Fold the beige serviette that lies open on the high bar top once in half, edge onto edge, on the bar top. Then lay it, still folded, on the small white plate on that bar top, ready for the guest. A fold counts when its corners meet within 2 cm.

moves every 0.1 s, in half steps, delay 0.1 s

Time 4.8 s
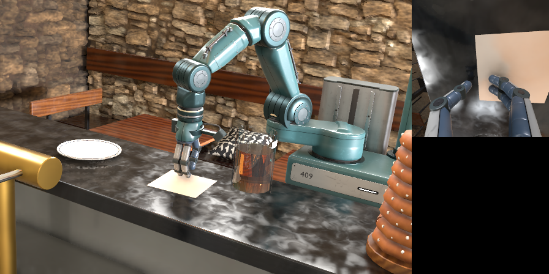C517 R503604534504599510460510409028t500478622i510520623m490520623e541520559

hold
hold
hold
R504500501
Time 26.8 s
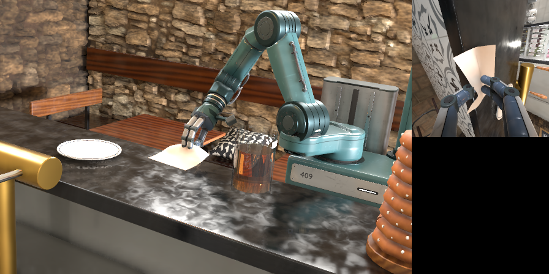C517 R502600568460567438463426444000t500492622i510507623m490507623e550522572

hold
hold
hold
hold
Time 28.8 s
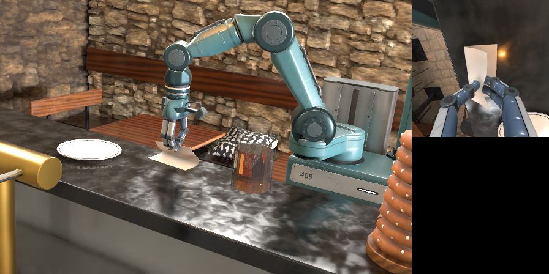C517 R493598555505600506443508418000t500492622i510507623m490507623e545521547

R495510491529500480500
R495510491530500478500
R495510493529502480500
R497508495527502482500
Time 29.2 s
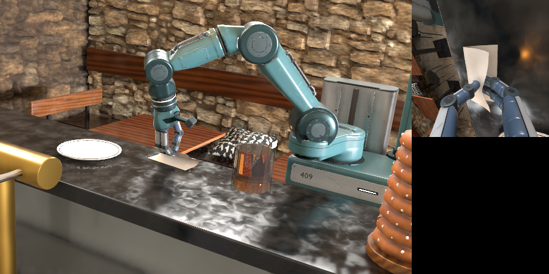C517 R491601553522592532447539425000t500492622i510507623m490507623e533530540

R500504498516500488500
hold
hold
hold
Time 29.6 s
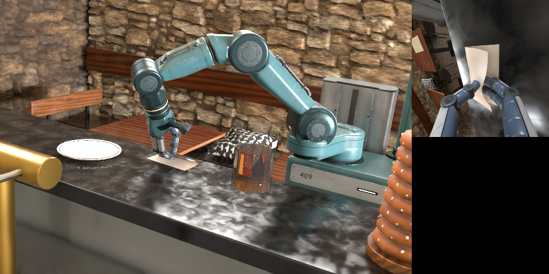C517 R491601553527588538449547428000t500492622i510507623m490507623e530533538

hold
Rt500496500i500503500m500503500
R500500500t500488500i500512500m500512500
R500500498t500483500i500517500m500517500
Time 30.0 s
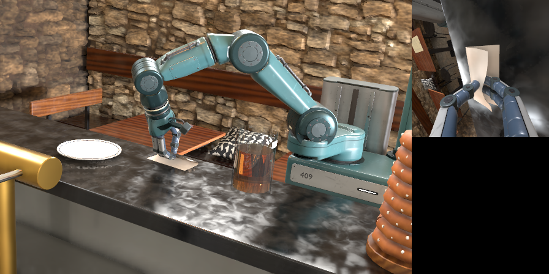C517 R491601553527588538449547428003t500491622i510508623m490508623e530533538

R499498496t500486500
R499498496m500509500
R499498496
R497496493
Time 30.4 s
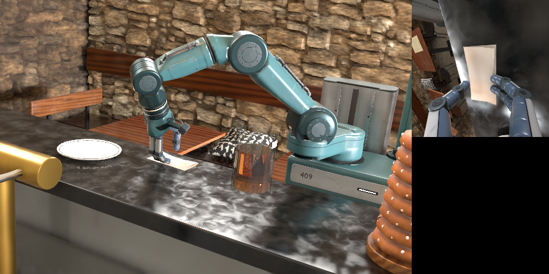C517 R490601552527588538449547428034t500475623i510523623m490523623e530533538

R495494491
R497490491
R499482496
R505472507491498507500
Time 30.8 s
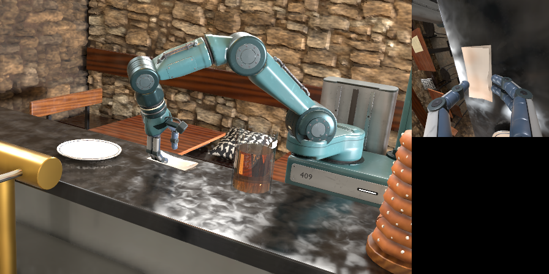C517 R489600550527588538449547428035t500475622i510524623m490524623e529534537

R513466518482498513500
R524474530477498515500
R529488537477496515500
R525500534482496513500
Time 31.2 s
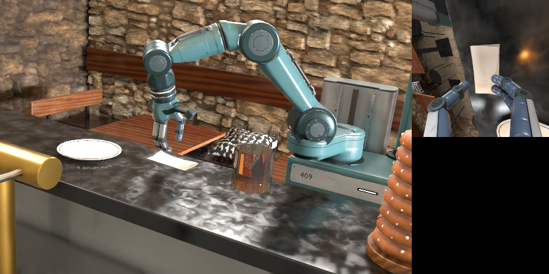C517 R492594554518595526447532422035t500475622i510524623m490524623e536527541

R520508527484498512500
R511512518489498508500
R507510509493498505500
R503506505
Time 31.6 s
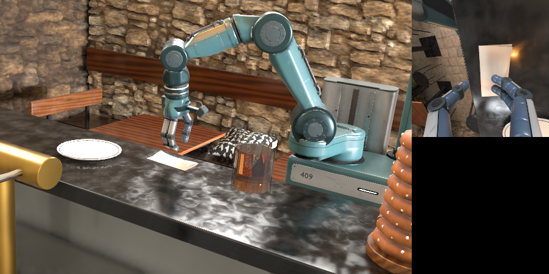C517 R495597559510598515446518418035t500475622i510524623m490524623e544522546

R502502502
hold
hold
R502510500498500500500
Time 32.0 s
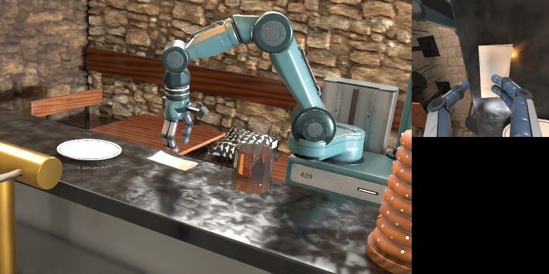C517 R495597559509598515446518418035t500475622i510524623m490524623e544522546

R502522500
R504524503
R502520502
R502516502
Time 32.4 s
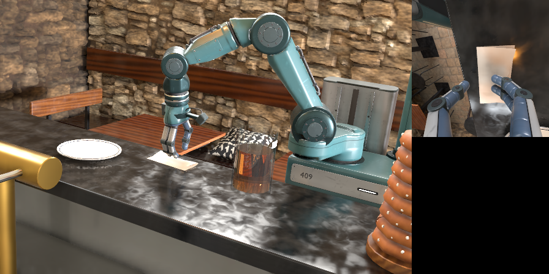C517 R495601559510598514446517417035t500475622i510524623m490524623e543523546

R502512502
R502506500
R504504503
R505502505
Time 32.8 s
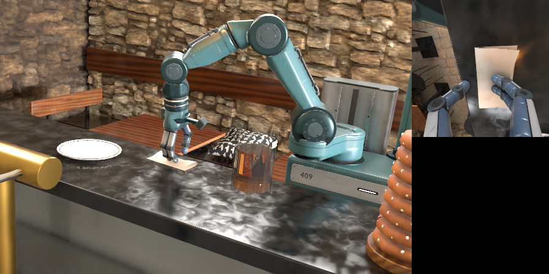C517 R495604559510598514446517417035t500475622i510524623m490524623e542523546

R509500509
R512500516i500501501
R513500520m500501501
R515500523
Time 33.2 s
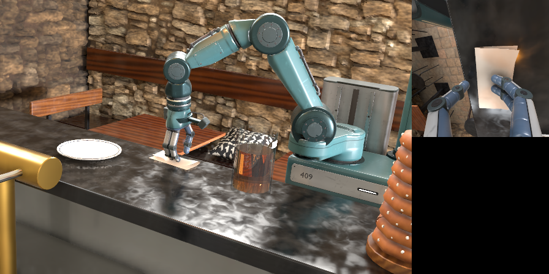C517 R497604561509599514446517417035t500475622i510524623m490524623e543523547

R516502525
R515502523i500501500
R515502523
R515502523
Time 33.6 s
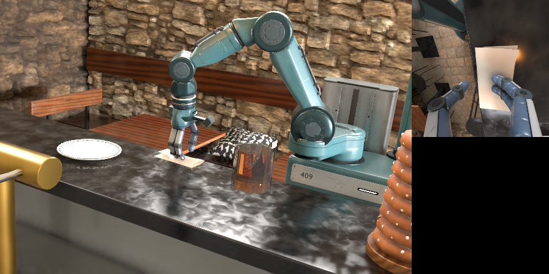C517 R500604565509599514446517417036t500475622i510525623m490525623e545521549

R515502523
R513502520
R510502514498500500500
R507502509493500503500
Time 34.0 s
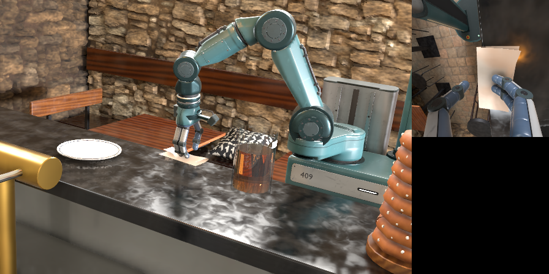C517 R502604569509599514446517417036t500475622i510525623m490525623e547520550

R505500507487500508500
R503500505480502513500
R505500507473502518500
R505502507469500519500i500499500
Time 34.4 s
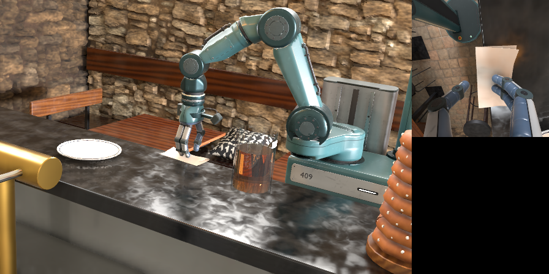C517 R503604570502600502445502416036t500475622i510525623m490525624e549519552

R505502507469500519500
R503504505471500520500
R502506502471500520500
R504508503469500519500
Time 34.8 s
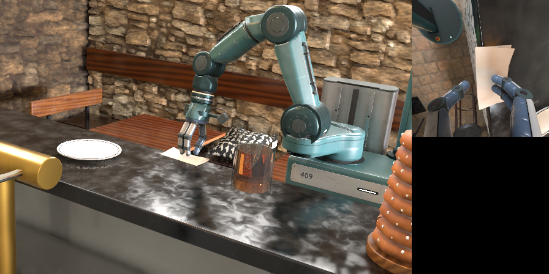C517 R503605570484596476447471420036t500475622i510525623m490525624e552518559

R504508503469498519500
R502506502471498520500
R502506500471500520500
R502506500471500520500
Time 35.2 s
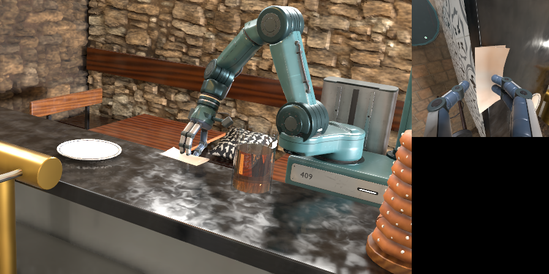C517 R503606570473586457453449428036t500475622i510524623m490525624e551519565

R500506498471500520500
R499504496473500518500
R497504493475500516500
R495502491
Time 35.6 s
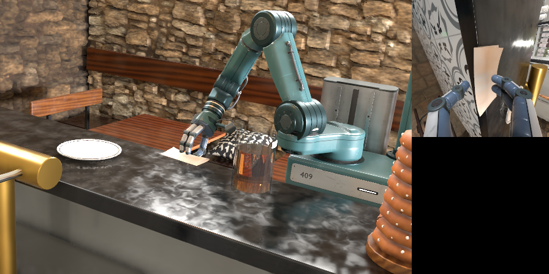C517 R502607569461570440461429441036t500475622i510524623m490525624e548522574

R496500489495500503500
hold
R501500496
hold
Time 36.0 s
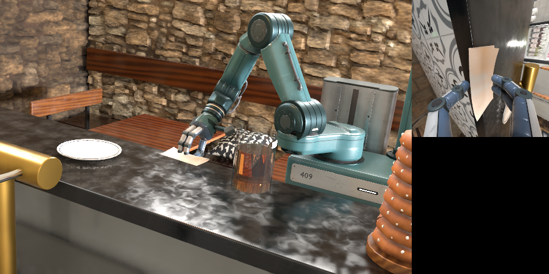C517 R501607568459566437464425445036t500475622i510524623m490525624e547524577

hold
R502496502t500505500i500496500m500495500
R504494503t500511500i500489500m500488500
R506494503t500507498i500495499m500494498
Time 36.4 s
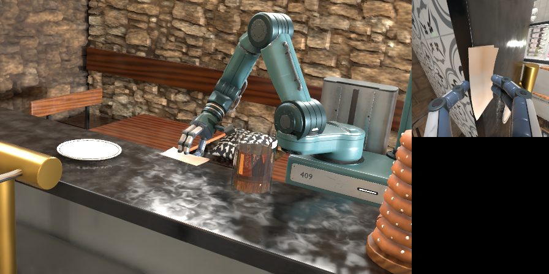C517 R501607568459566437464425445032t500477623i510523623m490523624e547524577

R504494503t500503500i500498500m500497500
R504494503t500502499i500498499m500498499
R504494503t500512496i500491497m500490497
R504494503t500502500i500497500m500497500
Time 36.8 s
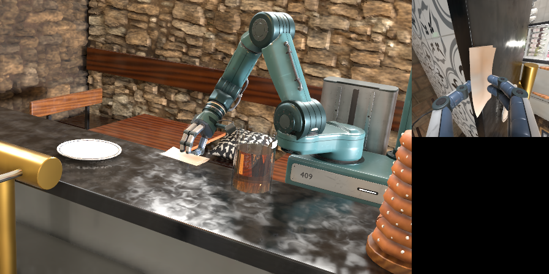C517 R502606569459566437464425445020t500483622i510517623m490517623e548523576

R502494500i500501501
Rt500507498i500495499m500494499
Rt500499501i500499501m500500501
Rt500504499i500496499m500496499
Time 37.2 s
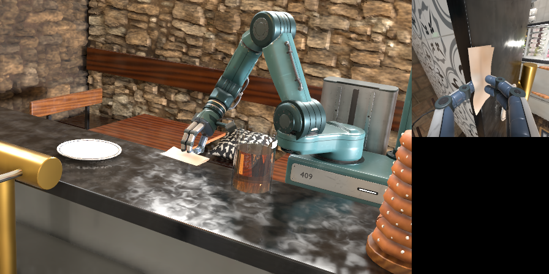C517 R502605569459566437464425445006t500491620i510512622m490510622e548523576

Rt500495502i500501501m500503501
Ri500501501
Rt500503501i500495501m500496501
hold
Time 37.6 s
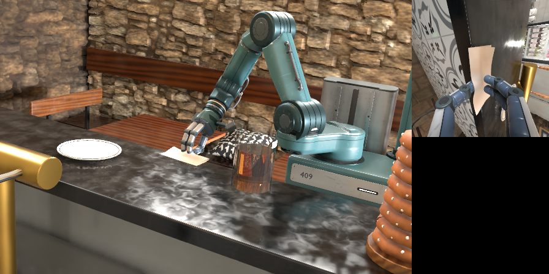C517 R502605569459566437464425445010t500487622i510512623m490512623e548523576

hold
hold
hold
hold
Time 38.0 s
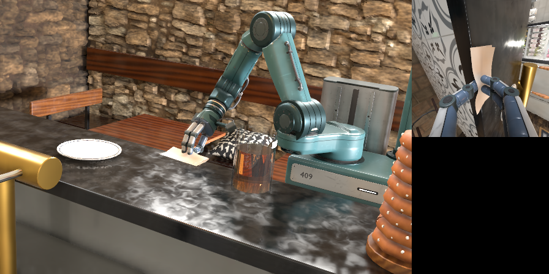C517 R502605569459566437464425445001t500492622i510507623m490507623e548523576

hold
hold
hold
hold
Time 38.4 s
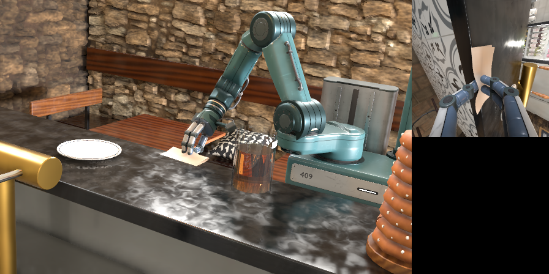C517 R502605569459566437464425445000t500492622i510507623m490507623e548523576

Rt500502500
hold
hold
hold
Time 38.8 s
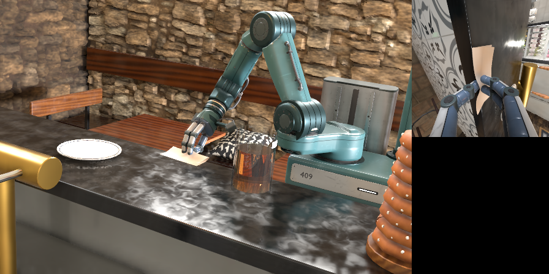C517 R502605569459566437464425445000t500493622i510507623m490507623e548523576

Rt500502499
Rt500502498
hold
Rt500502498
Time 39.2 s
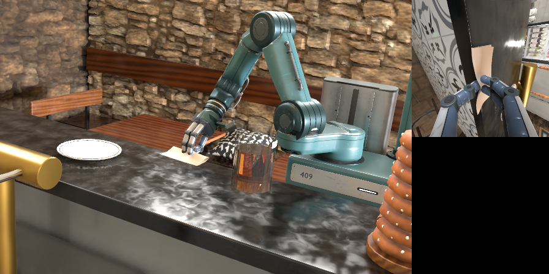C517 R502605569459566437464425445000t500494621i510507623m490507623e548523576

Rt500501499
Rt500500501
Rt500499501
Rt500499501
